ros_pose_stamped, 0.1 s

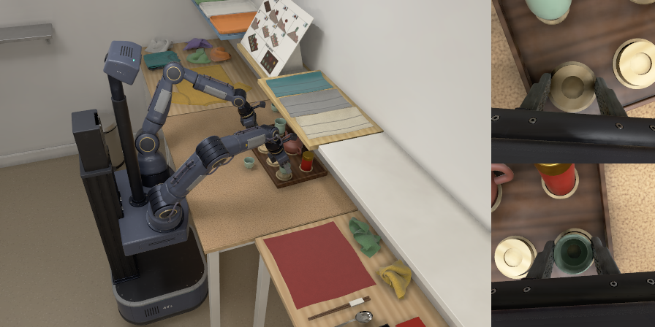R 604 -159 860, 44 -1 -90, 0 -100 1, 48. L 590 139 833, 41 -16 -90, -37 -93 0, 59. Base. Camera -40 -1308 1993, 28 70 -65, 94 -34 3
right_pose: {position: {x: 0.6042, y: -0.1592, z: 0.8603}, orientation: {x: 0.974, y: 0.001, z: 0.225, w: 0.003}}
right_gripper: {position: 0.0477}
left_pose: {position: {x: 0.5895, y: 0.1387, z: 0.8329}, orientation: {x: 0.957, y: -0.183, z: 0.221, w: 0.042}}
left_gripper: {position: 0.0586}
base: {forward: 0.0000, left: 0.0000, turn_left: 0.000}

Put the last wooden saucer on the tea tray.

right_pose: {position: {x: 0.6040, y: -0.1594, z: 0.8588}, orientation: {x: 0.974, y: 0.001, z: 0.225, w: 0.002}}
right_gripper: {position: 0.0453}
left_pose: {position: {x: 0.5890, y: 0.1384, z: 0.8308}, orientation: {x: 0.957, y: -0.182, z: 0.221, w: 0.042}}
left_gripper: {position: 0.0537}
